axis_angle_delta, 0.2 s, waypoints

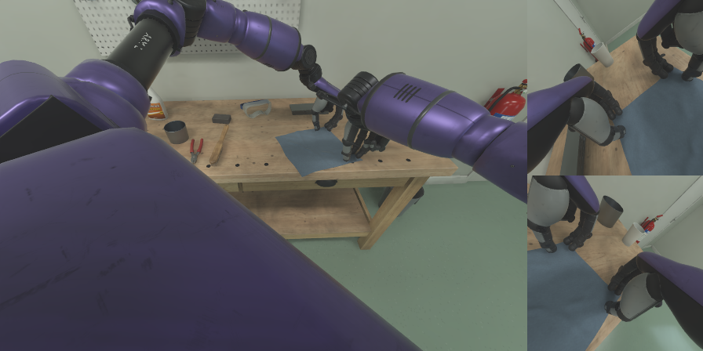R 851 243 27, -3 1 -100, 97 -24 -4, 32, tips 26 53 217, 42 110 219, 11 111 219, -17 71 115, -38 69 104. L 955 445 27, -4 1 -100, -83 56 4, 31, tips 27 -53 217, 41 -110 219, 11 -110 219, -17 -70 116, -37 -68 104. Camera 117 55 589, 50 48 -72, 68 -73 -1

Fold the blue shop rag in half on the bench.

right position: -0.2 0.0 -0.6; rotation: -0.66 0.47 0.58 0.2; gripper: 3.2; thumb: 0.0 0.0 0.0; index: 0.0 0.0 0.1; middle: 0.0 0.0 0.0; little: 0.0 0.0 0.0
left position: -0.1 0.0 -0.7; rotation: 0.89 -0.25 0.38 0.3; gripper: 3.2; thumb: 0.0 0.0 0.0; index: 0.0 -0.1 0.0; middle: 0.0 0.0 0.0; ring: 0.0 0.0 0.0; little: 0.0 0.0 0.0
